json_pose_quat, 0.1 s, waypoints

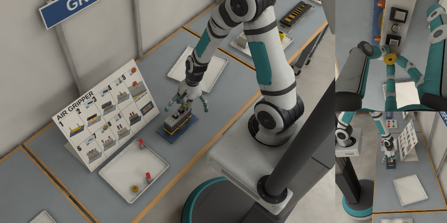R 433 -18 110, 6 11 -99, 73 -69 -3, 23, tips 0 -19 146, 89 -29 145, 11 14 145, -14 17 147, -89 -29 145. Base. Camera -55 656 1217, 38 -43 -81, -74 -67 1
{"arm": {"position": [0.433, -0.018, 0.110], "rotation": [0.037, -0.917, -0.394, -0.049], "gripper": 0.023, "thumb": [0.000, -0.019, 0.146], "index": [0.089, -0.029, 0.145], "middle": [0.011, 0.014, 0.145], "ring": [-0.014, 0.017, 0.147], "little": [-0.089, -0.029, 0.145]}, "base": [0.000, 0.000, 0.000]}

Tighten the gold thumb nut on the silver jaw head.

{"arm": {"position": [0.432, -0.018, 0.109], "rotation": [0.037, -0.905, -0.422, -0.043], "index": [0.089, -0.028, 0.146], "middle": [0.006, 0.013, 0.143], "ring": [-0.015, 0.018, 0.146], "little": [-0.090, -0.029, 0.145]}}
